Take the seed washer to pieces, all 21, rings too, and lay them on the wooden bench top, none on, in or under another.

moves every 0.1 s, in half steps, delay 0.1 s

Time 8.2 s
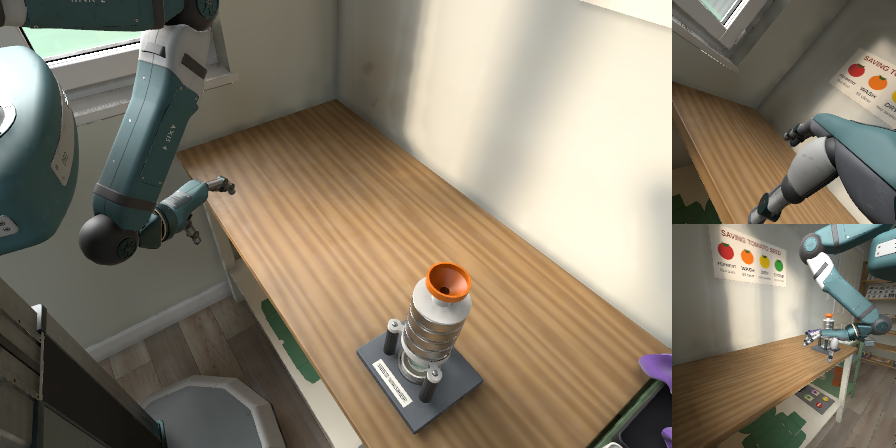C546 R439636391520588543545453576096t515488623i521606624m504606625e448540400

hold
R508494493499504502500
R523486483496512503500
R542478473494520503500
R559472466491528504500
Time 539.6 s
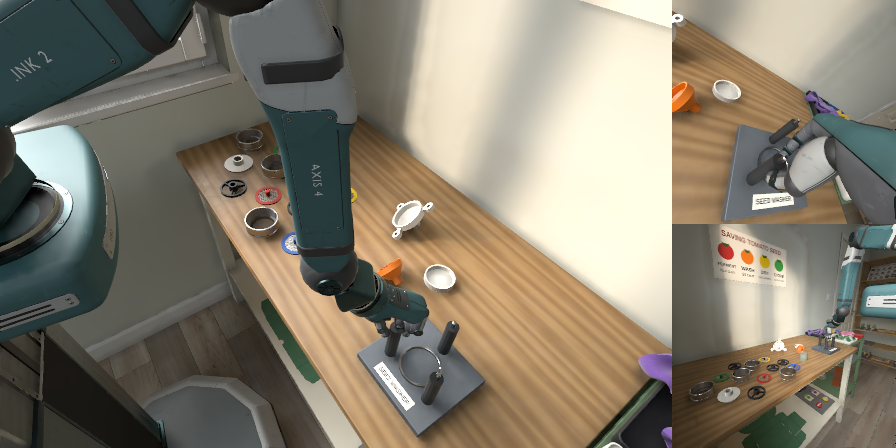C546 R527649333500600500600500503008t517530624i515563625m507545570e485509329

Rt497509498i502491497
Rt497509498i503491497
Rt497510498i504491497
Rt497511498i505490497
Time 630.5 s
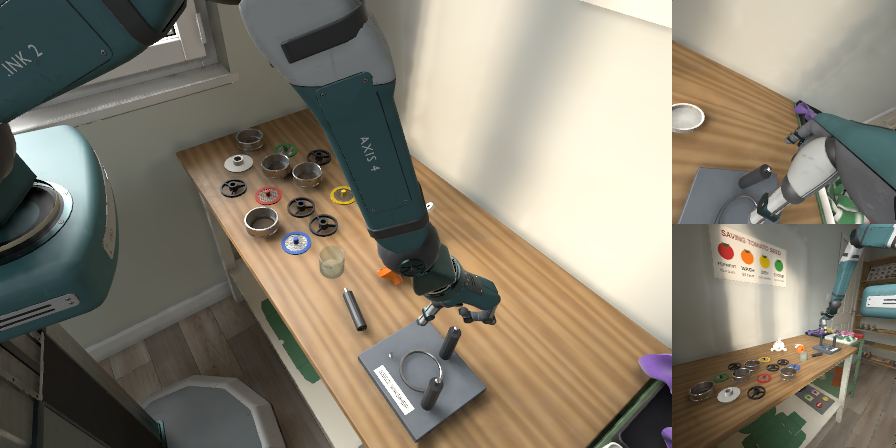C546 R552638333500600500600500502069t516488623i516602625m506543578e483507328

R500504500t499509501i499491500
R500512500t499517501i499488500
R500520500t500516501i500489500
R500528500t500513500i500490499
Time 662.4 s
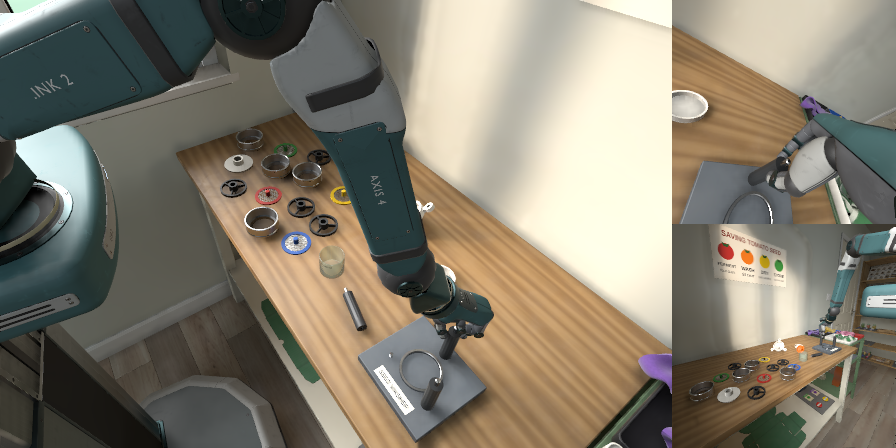C546 R552650333500600500600500502008t516530624i515562626m507545569e488516328

Rt497510498i503490497
Rt496510498i504490497
Rt495511497i505489497
Rt495512497i504489497
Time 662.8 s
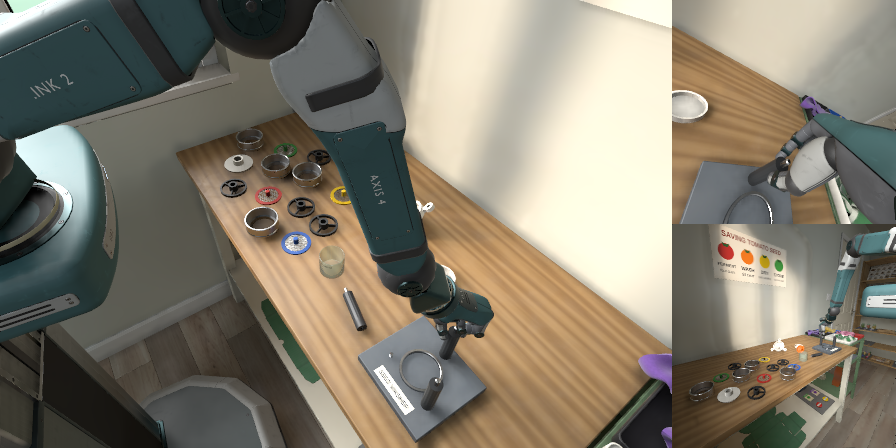C546 R552650333500600500600500502008t513530625i518562626m507545570e488516328

Rt496513498i503488497
Rt498513498i502488497
Rt499513498
Rt496503500i503498500
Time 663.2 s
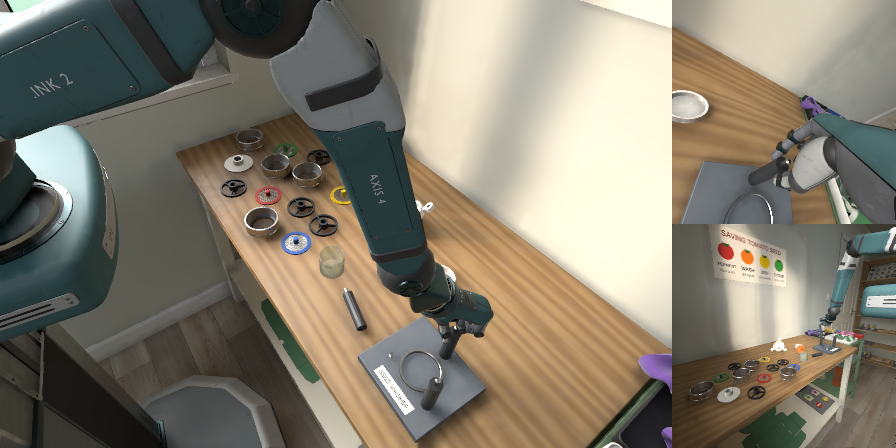C546 R552649333500600500600500502003t506534624i526558626m507545570e488516328

Rt494499500i504501500
Ri504502500
Rt500496499i499505499
Rt508493500i493507500
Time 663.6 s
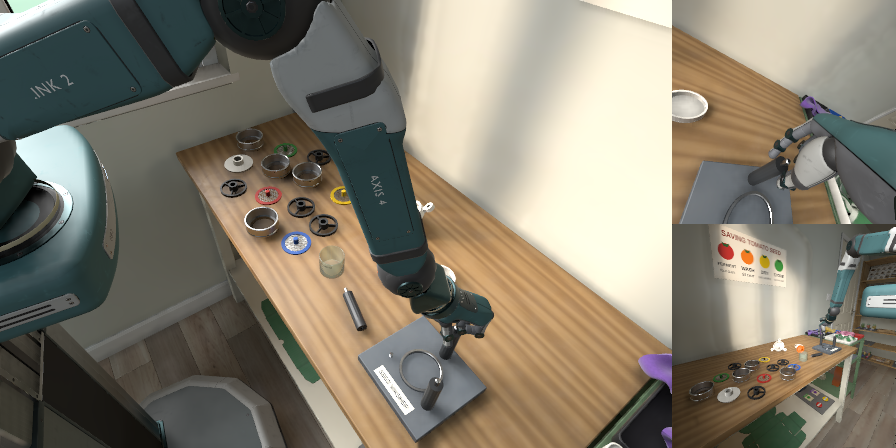C546 R552650333500600500600500501003t500534624i530559626m507545570e488516328

Rt514492500i487507500
Rt514494500i488505500
Rt509500499i493499499
Rt504507499i498493499
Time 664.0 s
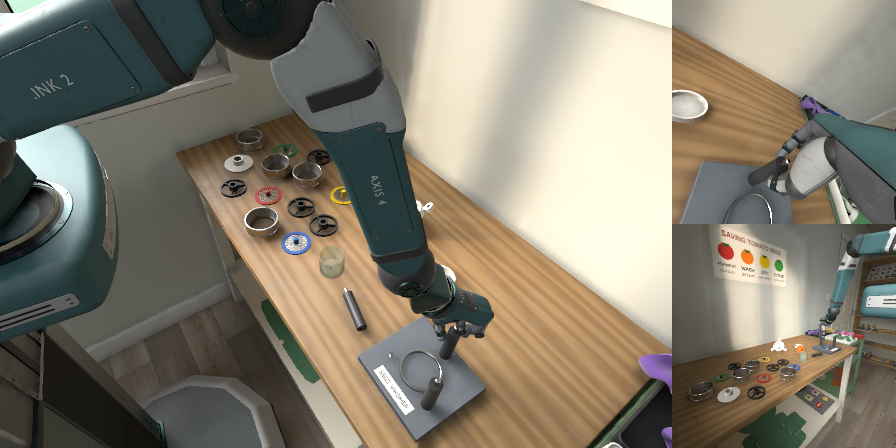C546 R552650333500600500600500501015t514526624i516567626m507545570e488516328

Rt501512498i501488498
Rt498511498i501489498
hold
Rt497509498i502490498
Rt497510498i504490498
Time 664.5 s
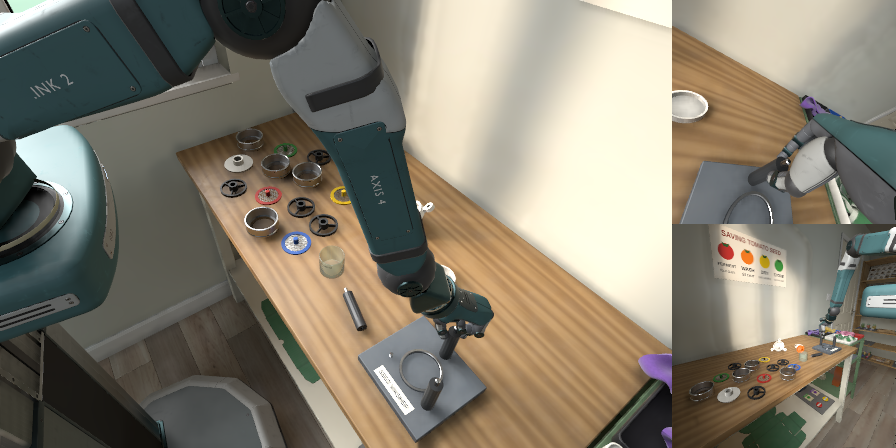C546 R552650333500600500600500502008t515530624i515562626m507545570e488516328

Rt496511498i505489497
Rt496512498i505489497
Rt496513498i504488497
Rt497513498i502488497
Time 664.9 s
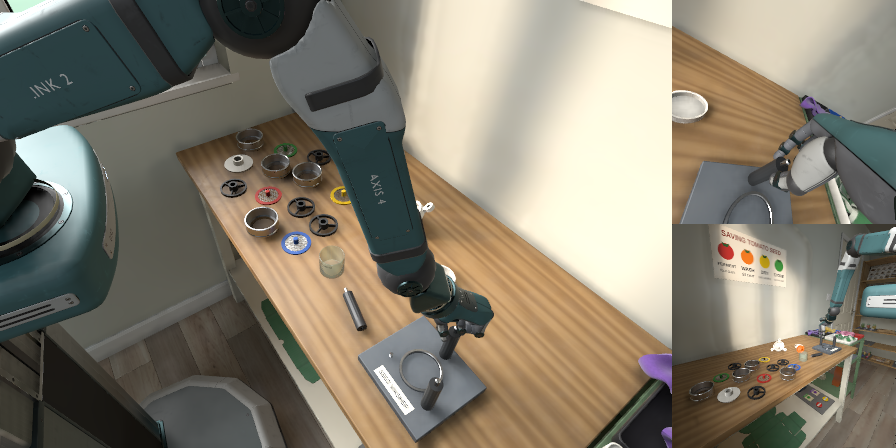C546 R552649333500600500600500501006t510532625i522561626m507545570e488516328

Rt499513498i500488497
Rt496503499i502497499
Rt495500500i503500500
Rt495499500i504502500
